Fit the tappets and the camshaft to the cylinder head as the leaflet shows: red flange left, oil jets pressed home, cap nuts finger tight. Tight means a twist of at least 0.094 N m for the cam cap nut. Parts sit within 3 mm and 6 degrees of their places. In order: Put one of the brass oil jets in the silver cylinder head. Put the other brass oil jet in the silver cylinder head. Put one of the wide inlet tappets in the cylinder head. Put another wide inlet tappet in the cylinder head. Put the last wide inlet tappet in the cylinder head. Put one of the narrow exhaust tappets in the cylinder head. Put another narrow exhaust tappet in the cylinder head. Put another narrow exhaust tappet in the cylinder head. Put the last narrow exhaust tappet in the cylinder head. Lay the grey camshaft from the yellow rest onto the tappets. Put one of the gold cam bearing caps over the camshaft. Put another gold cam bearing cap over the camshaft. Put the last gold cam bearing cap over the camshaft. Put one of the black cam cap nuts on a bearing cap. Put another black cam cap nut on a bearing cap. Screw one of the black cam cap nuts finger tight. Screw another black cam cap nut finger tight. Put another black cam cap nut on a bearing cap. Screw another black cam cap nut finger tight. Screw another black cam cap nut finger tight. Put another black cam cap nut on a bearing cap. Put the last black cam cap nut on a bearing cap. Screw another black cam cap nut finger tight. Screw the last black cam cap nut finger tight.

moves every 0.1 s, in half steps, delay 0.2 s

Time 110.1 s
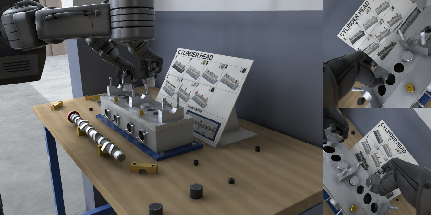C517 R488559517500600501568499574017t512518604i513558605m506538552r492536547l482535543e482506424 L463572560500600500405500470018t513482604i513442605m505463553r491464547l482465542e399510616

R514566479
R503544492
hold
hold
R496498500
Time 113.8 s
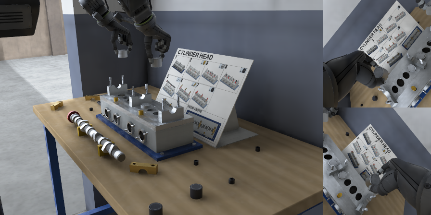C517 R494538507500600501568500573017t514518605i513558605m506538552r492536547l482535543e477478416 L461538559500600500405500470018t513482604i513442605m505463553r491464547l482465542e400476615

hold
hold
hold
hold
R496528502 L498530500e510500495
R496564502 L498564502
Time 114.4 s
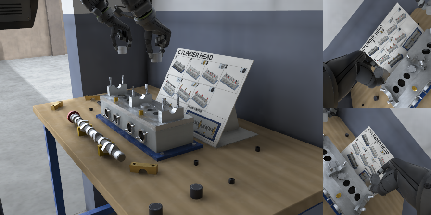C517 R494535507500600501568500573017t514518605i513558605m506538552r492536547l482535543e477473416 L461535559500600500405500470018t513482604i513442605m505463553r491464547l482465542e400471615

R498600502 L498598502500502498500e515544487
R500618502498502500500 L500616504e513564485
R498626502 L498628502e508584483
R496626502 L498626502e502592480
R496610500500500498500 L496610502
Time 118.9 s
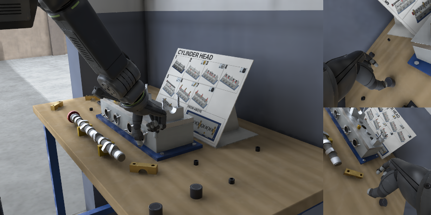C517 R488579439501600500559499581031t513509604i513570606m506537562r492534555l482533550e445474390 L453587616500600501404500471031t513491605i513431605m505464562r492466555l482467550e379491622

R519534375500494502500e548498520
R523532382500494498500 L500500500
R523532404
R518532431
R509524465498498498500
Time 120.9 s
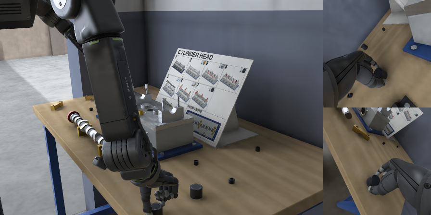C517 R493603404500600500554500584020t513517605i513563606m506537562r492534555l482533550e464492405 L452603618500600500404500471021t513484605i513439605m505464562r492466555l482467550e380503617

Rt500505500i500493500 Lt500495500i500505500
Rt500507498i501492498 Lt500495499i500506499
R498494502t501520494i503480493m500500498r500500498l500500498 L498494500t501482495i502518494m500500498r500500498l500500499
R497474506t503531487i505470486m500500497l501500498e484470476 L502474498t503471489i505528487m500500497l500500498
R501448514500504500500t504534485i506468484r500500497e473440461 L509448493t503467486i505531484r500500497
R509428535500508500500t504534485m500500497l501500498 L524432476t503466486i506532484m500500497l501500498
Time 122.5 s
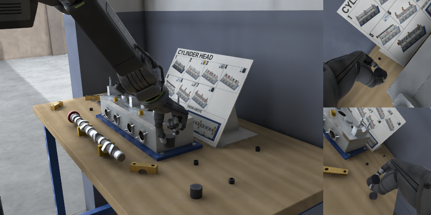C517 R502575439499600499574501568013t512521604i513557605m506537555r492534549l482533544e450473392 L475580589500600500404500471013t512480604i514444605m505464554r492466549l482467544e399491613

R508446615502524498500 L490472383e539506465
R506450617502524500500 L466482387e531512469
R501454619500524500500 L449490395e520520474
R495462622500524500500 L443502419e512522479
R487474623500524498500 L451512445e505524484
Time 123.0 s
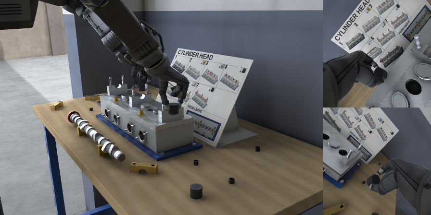C517 R505562465500600500585500552013t512521604i513557605m506537553r491535547l482534543e457476397 L476573562500600500404500471014t513480604i514444605m505463554r492465548l482466543e409491605

R480496617500524498500 L466512473e503516490
R477520604500522498500
R475550582500518500500
R475574558500512500500
R479580534
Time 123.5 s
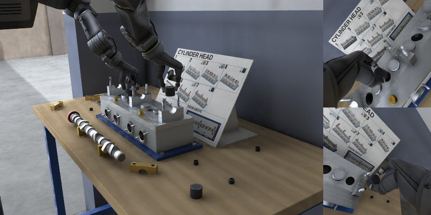C517 R503559491500600500594500535013t512521604i513557605m506537553r491535547l482534543e476481415 L467574550500600500404500471014t513480604i514444605m505463554r492465548l482466543e411495602

R487572515 L496498500500498500500
R491544505
hold
R496502500
R498500500500502500500
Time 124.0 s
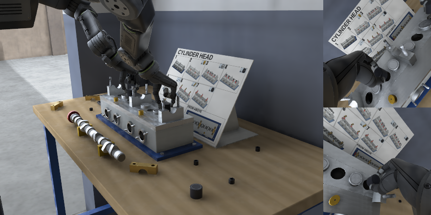C517 R500575499500600500595501530013t512521604i513557605m506537553r491535547l482534543e481491428 L467574550500600500405500470014t513480604i514444605m505463554r492465548l482466543e411495602

hold
hold
R494504499 L498506500
R492510497500500498500 L498512498
R492516497 L498516498
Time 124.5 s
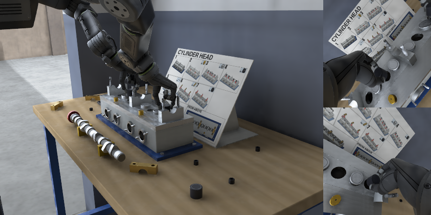C517 R500575499499600500596501529013t512521604i513557605m506537553r491535547l482534543e481491428 L467574550500600500405500470014t513480604i514444605m505463554r492465548l482466543e411495602

R496516498 L498516500
R498514500 L498516502
R498512500t504526490i504475490m500501500r500501500l500501500 L498514502
R496508500t501509498i501491498 L496512500
R496506500t500499500i499500500m500499500r500499500l500499500 L496510500t503474491i503525490m500499499r500499500l500499500
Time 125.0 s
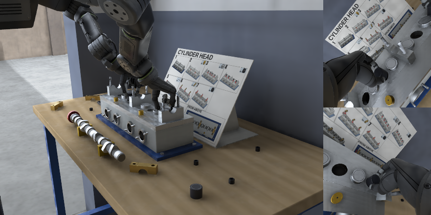C517 R499579499500600500596500529013t512521604i513557605m506537553r491535547l482534543e481493429 L468578550500600500405500470014t513480604i514444605m505463554r492465548l482466543e411498601

Rt500499500i498501500m500499500r500499500l500499500 L498510500t502491498i501509498m500500499l500499500
Rt500499500i499501500 L500506500t500501500i499500500m500501500r500501500l500501500
Rt500498500i499502500 L498502500t500501500i499499500m500501501r500501500l500501500
Rt500494499i499505499m500500501r500500501l501500501 Lt500501500i500498500
Rt501494500i500507500m500500505r500499502 Lt500501500i500498500
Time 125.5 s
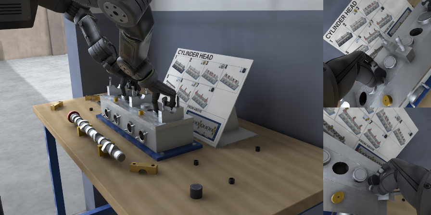C517 R499581499500600500596500529016t512519605i513559606m506537553r492534548l481534543e481494429 L468581550500600500405500470016t513481605i514443606m505463553r492465548l482465543e410500600

Rt500496500i500504500m500499506r500499505l501499504 Lt500505500i500495500m500500501r500500501l500500501
R498498502t500499500m499500505r500500504l500499503 Lt500506500i499494500m500500505
Rt500501500m499500504r500500502 Lt500503500r500500504l501501504
Rm500501503r500500502l500500501 Lm500500505
R498494500r500500502l501499502 L498496502t500499500m500500504
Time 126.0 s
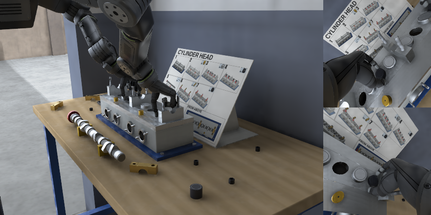C517 R499580499500600500596500529025t512513604i512565606m506536559r492533552l482533546e481494429 L468581550500600500405500470023t513486605i513438606m505463555r492466548l481466544e410500600

R498470500r500500503l500500501e504482498 L498478504m500500503r500500502
R496442498500498500500t500497500i500502500m500500501l500500501 L499462510t500501500i500498500m500500502l500500501
R495416486500494500500t500495500i500504500l500500501 L507460537500494500500t500504500i500495500r500500502l500500501e494464524
R493406469498490500500i500504500 L514470568500488500500l500500501e485466529
R489420445498482500500l500500501 L521488598500482500500r500500502l500500501e475474534
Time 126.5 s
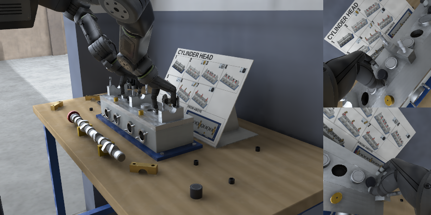C517 R499576499500600500596500529025t512513604i512565606m506537562r492533555l482532548e481491428 L468578551500600500405500470025t513487605i513435606m505464562r492466553l482467547e410498601

R487444421500472500500 L524502619500478500500l500500501e469484533
R485474398500464500500 L523512627500476498500l500500501e469488529
R482498384500460502500 L519516628500476498500l500500501
R481518376500458502500 L515520630502478500500
R481530376500458500500 L511522629502478500500
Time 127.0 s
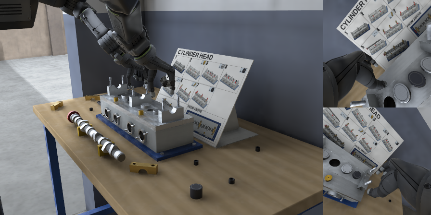C517 R497560485501600500589499545031t512509604i512569606m505537562r492533555l482532549e470480408 L473575572500600499410499457031t513490605i513431606m505464562r492466555l482467549e405492608

R483538378500458500500 L507524629500478500500e479504512
R482542384500460500500 L501524627500476498500e483506509
R487538400500466500500 L496522610500480498500e490508505
R489532421500472500500 L492518588502484498500e492508503
R492526433500478500500 L491516574502486500500
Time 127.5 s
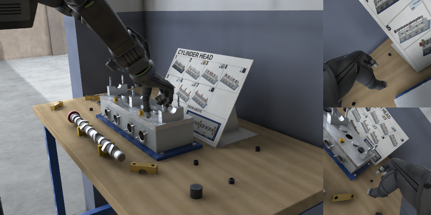C517 R494567457500600499570500572031t512509604i512569606m505537562r492533555l482532549e450473392 L476581601499600499419499442031t513491605i513431606m505464562r492466555l482467550e399493612

R490528433500478500500 L487516573502486500500
R489536419500472500500 L478520586500484500500
R484546404500466500500 L469526596500484498500
R479556396498464502500 L464530585500486498500
R479560400498466502500 L464530563502490500500e492516499
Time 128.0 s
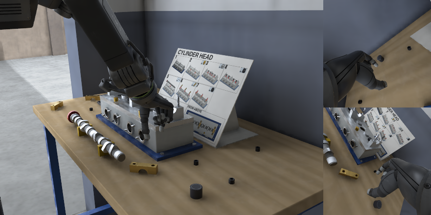C517 R492575439501600500553499585031t512509604i512569606m505537562r492533555l482532549e452468393 L474585621499600499426499432031t513491605i513431606m505464562r492466555l482467550e397495613

R483562422498474502500 L477518534502494500500
R490554451498484500500 L489508513
R494534477498492500500
R497514494
hold
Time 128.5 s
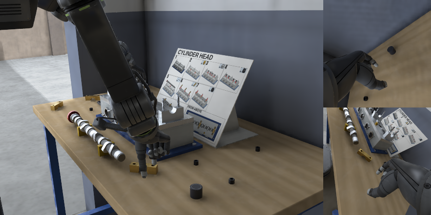C517 R489588420500600500532500595031t512509604i512569606m505537562r492533555l482532549e456476396 L468590634500600500431500427031t513491605i513431606m505464562r492466555l482467550e394498613

hold
hold
B501499500
B508496500
B521491500
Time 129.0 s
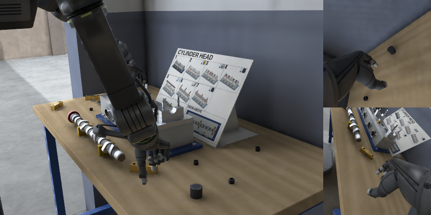C517 R489590419500600499531501595031t512509604i512569606m505537562r492533555l482532549e456478396 L468591634500600500432500427031t513491605i513431606m505464562r492466555l482467550e394498613

B533486500
B540483500
B542481500
B540482500
B532486500
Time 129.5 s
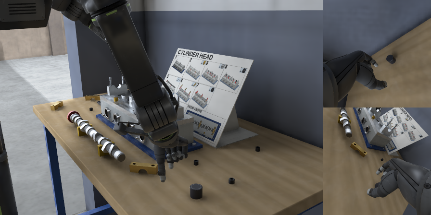C517 R503590421500600499531501595031t512509604i512569606m505537562r492533555l482532549e470478398 L482590635500600500431500427031t513491605i513431606m505464562r492466555l482467550e409498615

B520491500
hold
hold
hold
hold
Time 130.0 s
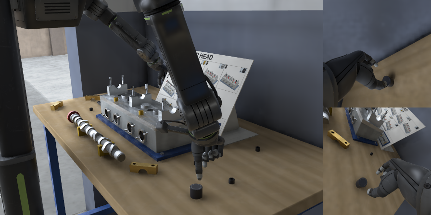C517 R520590423500600499531501595031t512509604i512569606m505537562r492533555l482532549e486477400 L499591638499600500432500427031t513491605i513431606m505464562r492466555l482467550e423497618

hold
hold
hold
hold
hold
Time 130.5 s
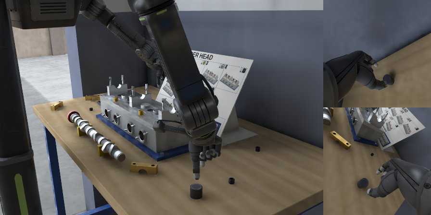C517 R519590423500600499531501595031t512509604i512569606m505537562r492533555l482532549e486478400 L498591637500600500431500427031t513491605i513431606m505464562r492466555l482467550e424498617

hold
hold
hold
hold
hold
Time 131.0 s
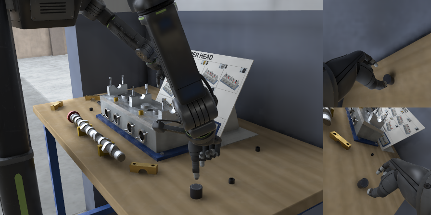C517 R518590423500600499531501595031t512509604i512569606m505537562r492533555l482532549e486478400 L497591637500600500432500427031t513491605i513431606m505464562r492466555l482467550e424498617

hold
hold
hold
R494518503 L494518501
R490540505 L490538503
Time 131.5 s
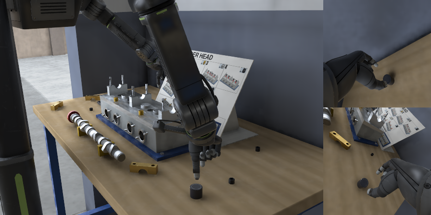C517 R518590423500600499531501595031t512509604i512569606m505537562r492533555l482532549e486478400 L497591637500600500432500427031t513491605i513431606m505464562r492466555l482467550e424498617

R488554505 L488552503
R488556503t500504500i500498500 L490554501t500497500i500502500
R492548501t500506500i500496500 L492544499t500495500i500504500
R494534501i500495500 L494532499i500505500
R496518502t500504500i500495500 L496516502t500495500i500505500
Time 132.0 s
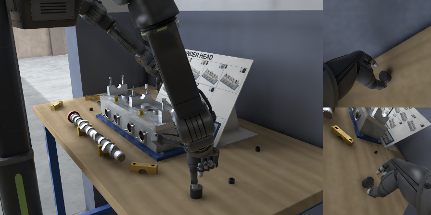C517 R517598423500600500531500595030t512510604i512569606m505537562r492533555l482532549e487486402 L496599638500600500431500427030t513490605i513431606m505464562r492466555l482467550e425504614

Rt500504500i500494500 Lt500496500i500506500
R498500502t500504500i500494500 L498500500t500496500i500506500
Rt500504500i500494500 Lt500495500i500506500
Rt500504500i500494500 Lt500495500i500506500
Rt500501500i500493500 Lt500498500i500507500
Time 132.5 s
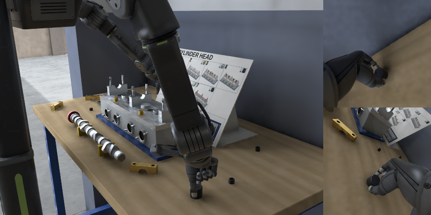C517 R517603423500600499531501595019t513517605i512561606m505537562r492533555l482532549e487490403 L496603638500600500431500427020t513483605i513439606m505464562r492466555l482467550e426507611

Rt501511497i502487496m500500499r500501499l501501500 Lt501488497i502513496m500500499r500500499
Rt502524492i504476490m500500497r500500498l501501498 Lt502475492i504524490m500500497r500500497l500500498
Rt504535486i506469484r500500497 Lt504465485i506531484l501500498
Ri506471485m500500497l500500498e492506495 Lm500500497
Ri506470485m500500497r500500498l500500498e483508490 Li504531485m500500497r500500498l501499498
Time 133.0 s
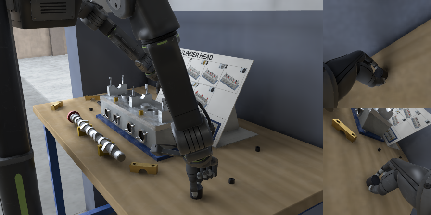C517 R517603423500600499531501595015t513518604i512555605m506537561r492534554l482533549e487490403 L496603638500600500432500427015t513481605i514444605m505464561r492466554l482467549e426507611

Rr500500498 Lt505466486r500500498l500500498
Rm500500497r500500498l501501498e483508490 Lm500500497r500500498l500500498
Re483510490 Lr500500498l500500498
Rm500500498r500500498l500500498e477512488
Rm500500498r500500498l500500498e479510490 Lm500500498r499500498l500500498
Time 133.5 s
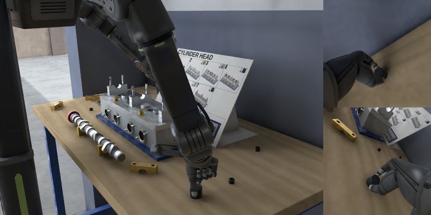C517 R517603424500600499531501595014t513519604i513555605m506537557r492533551l482533546e485491402 L496603638500600500432500427014t512480604i513444605m505463556r492466551l482467546e426507611

Re477512490
Re475514490
R498480502t504534486m500501499r500501499l500501499 L496480500m500499499r500499499l500499499
R499458508 L496454498e489462529
R501436530502504498500 L497424488e480440542
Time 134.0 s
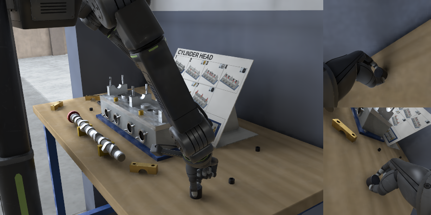C517 R517603423500600499531501595014t513519604i513555605m506537554r492533548l482534543e479494399 L496603638500600500432500427014t512480604i513444605m505463554r491466548l482467544e426507611

R503426558502506498500 L498406474e478430544
R504426587502508500500m500500499r499501499 L500396460
R505430601500508502500 L499396448
R505432605500508502500 L499398442
R503434605500510500500 L500400438e490446519
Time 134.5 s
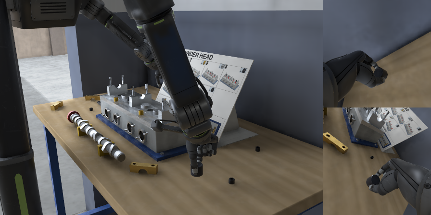C517 R518591433501600500534500594014t513519604i513555605m506538553r492535547l482535543e486479400 L496587634500600501432501427014t512480604i513444605m505462553r492465548l482466543e421495619

R501438599502510500500 L499408440e495448514
R502444591502508500500 L499416442e497454510
R502448585502508500500 L499424446e501462506
R502448589502508500500 L499432446e506466503
R503444597502508500500 L499444448t506466486r500499499l500499500
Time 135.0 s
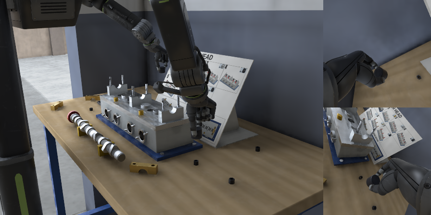C517 R520577456500600499541501591014t513519604i513555605m506538552r491535547l482535543e490470402 L496566621500600501432501427014t512480604i513444605m505462553r492465548l482466543e418483624

R505442603502508500500 L500468458
R507438607502510500500 L501492470
R507438607500510500500e509564513 L497504484
R507438607500510498500 L497506492
R506438609500508498500 L496502498
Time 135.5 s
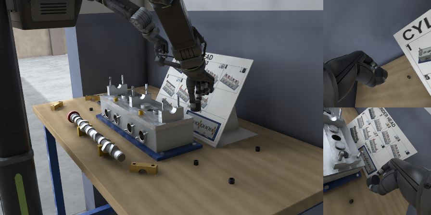C517 R522565478500600500547500588014t513519604i513555605m506538552r491535547l482535543e488476402 L497555610500600500432500427014t513480605i513444605m505462553r492464547l482465543e419478624

R504440609502510498500
R506440611502510500500
R506440611500510500500
R506442611500510500500e549574601
R506442611500510498500
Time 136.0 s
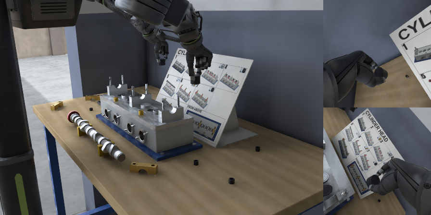C517 R524551502500600500554500584014t513519604i513555605m506538552r491535547l482535543e493496411 L497556609500600500432500427014t513480605i513444605m505462553r492464547l482465543e420479624

R506444611500510498500e554538617
R506446611500510498500e560510620
R506448611500510498500e562480618
R506450613502510500500e560458618
R506456613502510500500e552446617
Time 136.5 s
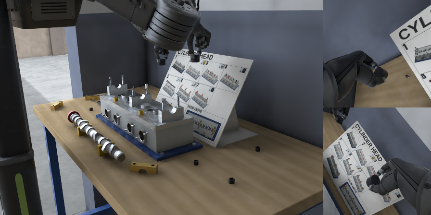C517 R526539528500600500561500580014t513519604i513555605m506538552r491535547l482535543e505508435 L497556609500600500432500427014t513480605i513444605m505462553r492464547l482465543e420479624

R508464611502510498500e542442614
R506480591500510498500e530448595
R504496567e516464568
R501504536502504500500e509476539
Re503490516
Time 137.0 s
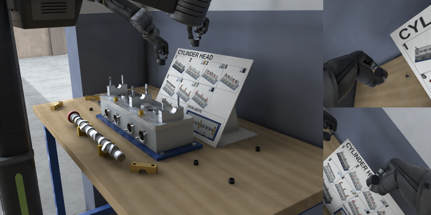C517 R528530554500600499567500575014t513519604i513555605m506538552r491535547l482535543e516497461 L497556609500600500432500427014t513480605i513444605m505462553r492464547l482465543e420479624

hold
R498500496
hold
hold
L498498500
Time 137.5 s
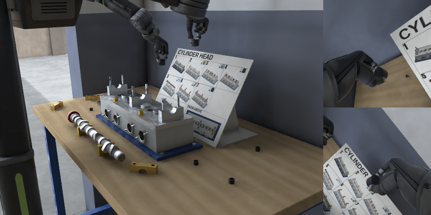C517 R529531558500600500568500573014t513519604i513555605m506538552r491535547l482535543e517494465 L497556609500600500432500427014t513480605i513444605m505462553r492464547l482465543e419479624

hold
R498498496
hold
hold
hold
hold
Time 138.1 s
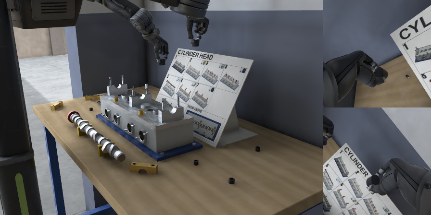C517 R529531558500600500568500573014t513519604i513555605m506538552r491535547l482535543e517494465 L497556609500600500432500427014t513480605i513444605m505462553r492464547l482465543e419479624

B494499500
B482496500
B469493500
R489492487500500498500 B458490501
B450488501
B444487500
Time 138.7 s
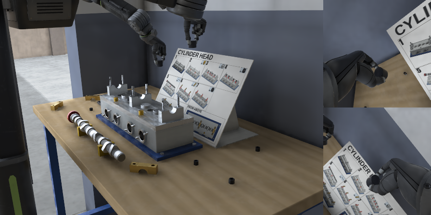C517 R525532554499600500568501573014t513519604i513555605m506538552r491535547l482535543e512494459 L492557606499600499432499427014t513480605i513444605m505462553r492464547l482465543e414478619

L502500498500498500500 B440486500
B441486501
B445488501
B452489500
B462491500
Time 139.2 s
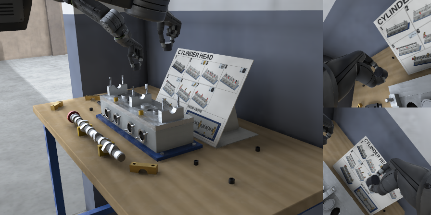C517 R501531531500600500568500574014t513519604i513555605m506538552r491535547l482535543e490494438 L469556582500600500432500426014t513480605i513444605m505462553r492464547l482465543e392479596

B473494500
B486497500
L502502504
hold
hold
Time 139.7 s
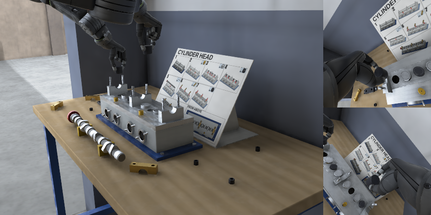C517 R487530517500600500568500574014t513519604i513555605m506538552r491535547l482535543e476494425 L455556568500600500432500426014t513480605i513444605m505462553r492464547l482465543e379479583

hold
hold
Lt503466485r500499500
hold
hold
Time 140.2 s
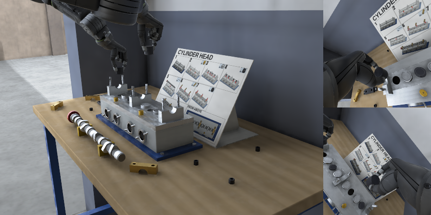C517 R488531518500600500568500574014t513519604i513555605m506538552r491535547l482535543e476494425 L455556569500600500432500426014t514480605i513444605m505462553r492464547l482465543e378479583

hold
hold
hold
R496502496 L496500498
R496524498e502494500 L498518496
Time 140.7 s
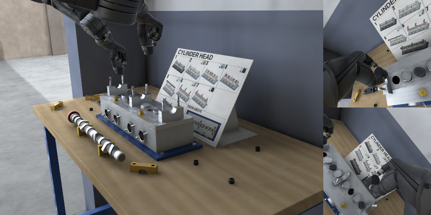C517 R488531518500600500568500574014t513519604i513555605m506538552r491535547l482535543e476494425 L456556569500600500432500426014t512480604i513444605m505462553r492464547l482465543e378479583

R498552498e500500498 L500542496
R500580498 L500566496
R502600496 L500580496
R500610496 L501572494500502498500
R499612494 L498556496
